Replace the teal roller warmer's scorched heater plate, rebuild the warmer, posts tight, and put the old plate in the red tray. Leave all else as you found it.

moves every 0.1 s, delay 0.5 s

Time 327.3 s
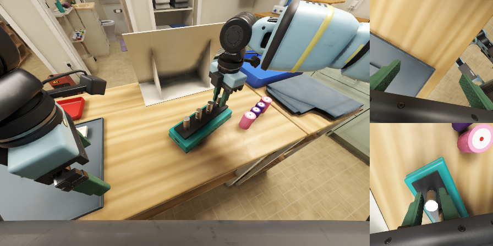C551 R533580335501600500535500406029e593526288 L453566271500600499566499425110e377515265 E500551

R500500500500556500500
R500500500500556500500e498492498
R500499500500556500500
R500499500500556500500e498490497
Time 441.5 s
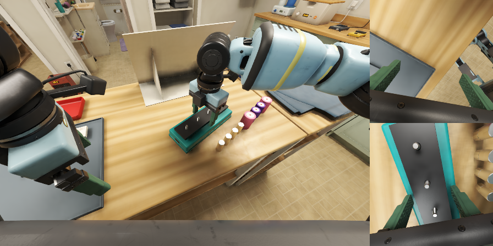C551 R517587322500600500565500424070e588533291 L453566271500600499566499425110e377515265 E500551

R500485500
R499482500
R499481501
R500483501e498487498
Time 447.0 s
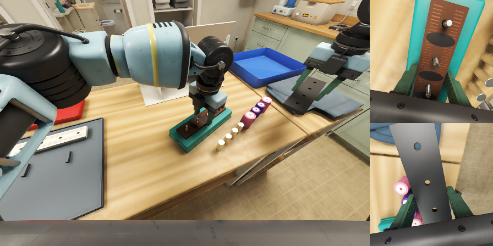C551 R598565328500600500565500424055e629530260 L516589322501600499566499425050e445528295 E500551

L500487500
L500485500
L500482500
L500481501
L500481500
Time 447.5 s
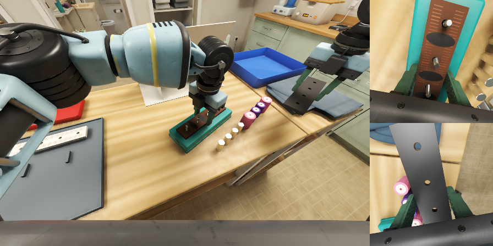C551 R598565328500600500565500424055e629530260 L516589322500600499566499425049e445528295 E500551

L500484500
L501491499
hold
L500499500
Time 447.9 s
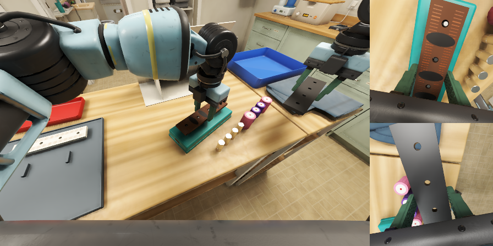C551 R598565328500600500565500424055e629530260 L516582322501600499566499425049e445525295 E500551

hold
hold
hold
L492500500500501500500
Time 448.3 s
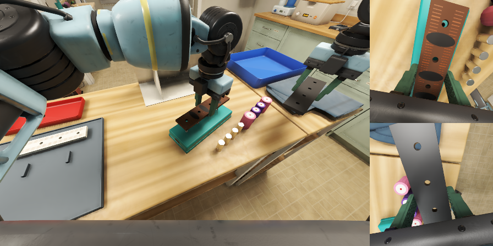C551 R598565328500600500565500424055e629530260 L517577322500600499566499425049e445522294 E500551

L481499500500503500500e482495500
L466498500500505500500
L454498499500506500500
L448499498500507500500
L447499498500507500500
L447498497499507500500
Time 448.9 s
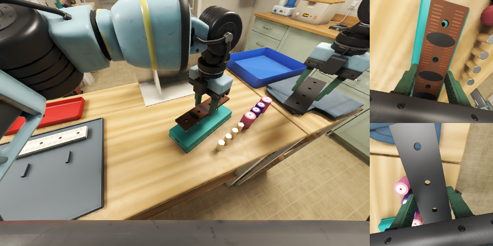C551 R598565328500600500565500424055e629530260 L515577322500600499565499424049e444522294 E500551

L447497497499508500500
L447498498500508501500e455501484
L448501500500507501500e458501482
L456511500500507500500
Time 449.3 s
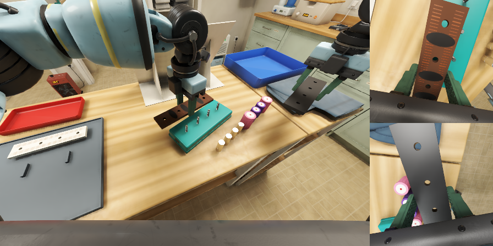C551 R598565328500600500565500424055e629530260 L498576322501600500559500419049e426520293 E500551

L465524499499507500500
L478535498499506501500
L488540499500505501500
L496536499
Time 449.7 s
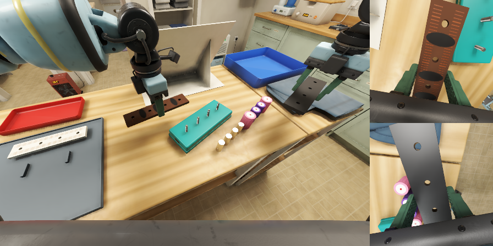C551 R598565328500600500565500424055e629530260 L475576321501600500549499413049e405521288 E500551

L499528500
L500519501
L500512501e500503501
L500505501e500499500
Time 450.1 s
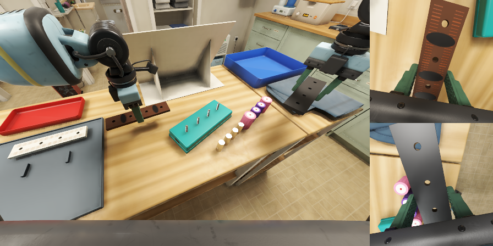C551 R598565328500600500565500424055e629530260 L459585321500600499540499408049e393527283 E500551

hold
hold
hold
L500500500500500500515
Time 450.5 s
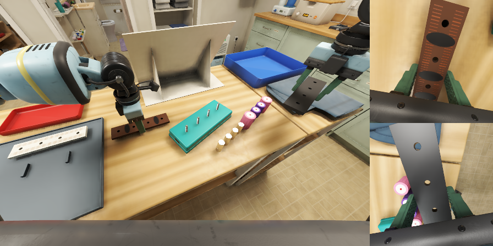C551 R598565328500600500565500424055e629530260 L458598321500600499538499407049e392533284 E500551

L500500500500500500513
hold
hold
L500496499
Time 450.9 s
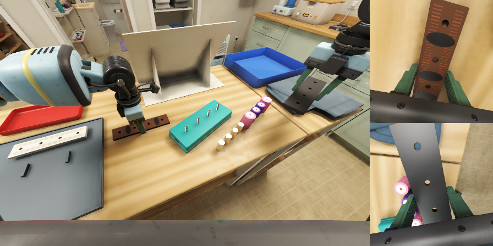C551 R598565328500600500565500424055e629530260 L458599321500600499538499407049e392533284 E500551

L500488499
L500477499
L498465498500500500504
L494458497500500500508
L489457496
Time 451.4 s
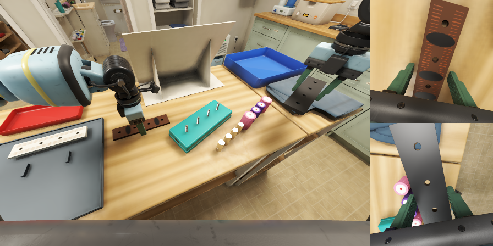C551 R598565328500600500565500424055e629530260 L458599321500600499538499407062e392533284 E500551

L479465494e484484484
L465479491e474492477
L455491488e468500472
L450497487
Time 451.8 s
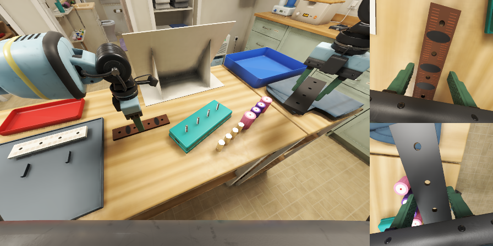C551 R598565328500600500565500424055e629530260 L457587320500600500538500407070e391527282 E500551

L449499487500500500505
L450500487
L450499487
L449499486499499500497
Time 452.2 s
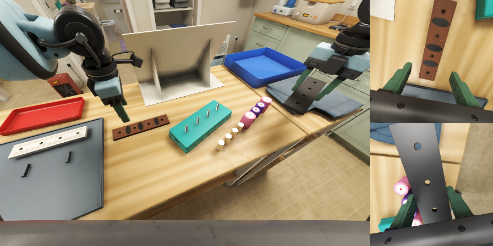C551 R598565328500600500565500424055e629530260 L449575318500600500538500407070e384523276 E500551

L449500486e479509464
L450501487e482509465
L451500488e484512466
L452500487e487512468
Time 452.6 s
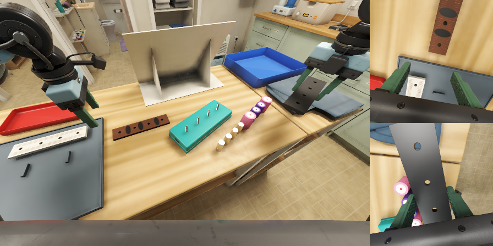C551 R598565328500600500565500424055e629530260 L425574312500600500538500407075e367528258 E500551

L459501488e490509472
L471501492
L484500496
L494500499
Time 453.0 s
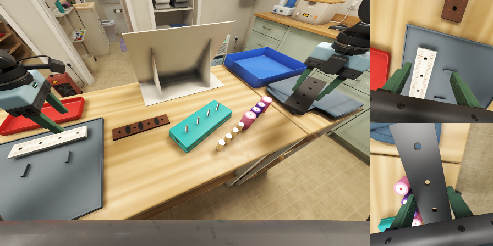C551 R598565328500600500565500424055e629530260 L405574307501600499539499408072e360532246 E500551

hold
hold
L500506500500500500503
L500514500500500500494
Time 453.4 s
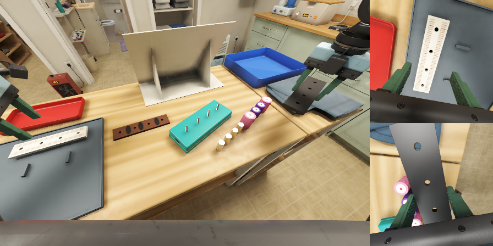C551 R598565328500600500565500424055e629530260 L388575303501600499539499408072e356536235 E500551

L499522501
L499527502500501500500
L500529502
L500526501500501500500
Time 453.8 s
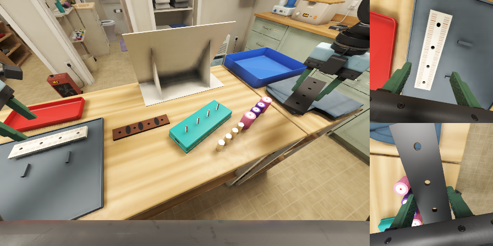C551 R598565328500600500565500424055e629530260 L387575302501600499539499408072e355536234 E500551

L500520501
L500515500501500500503
L500513500
L500511500500500500497
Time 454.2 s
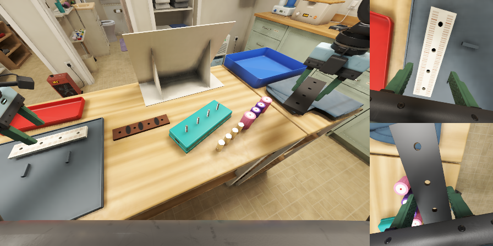C551 R598565328500600500565500424055e629530260 L386583303501600499538499408066e355538234 E500551

L500507500
L500502500
hold
L500499500500500500479
